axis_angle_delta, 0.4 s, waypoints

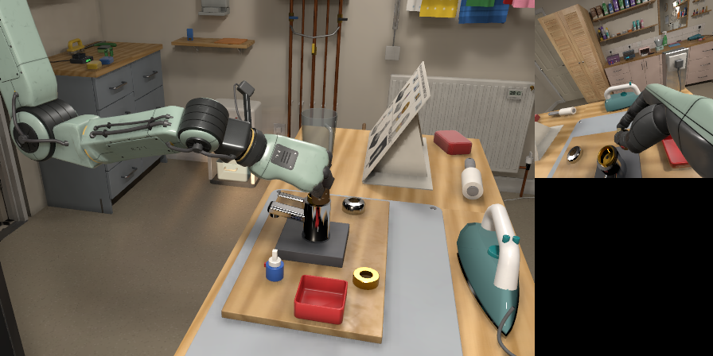R 674 -108 210, 42 63 -65, 83 -56 0, 0, tips 19 39 149, 23 61 150, 9 54 76, -13 51 68. Base. Camera 521 -963 607, 6 91 -42, 100 -6 0

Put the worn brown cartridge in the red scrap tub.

position: -1.1 -9.0 -4.4; rotation: -0.01 0.00 -1.00 24.0; gripper: 0.1; thumb: 0.2 1.5 -0.4; index: 0.1 -1.0 -0.5; middle: 0.0 -0.1 0.1; ring: 0.0 0.1 0.0
base: 0.0 0.0 0.0
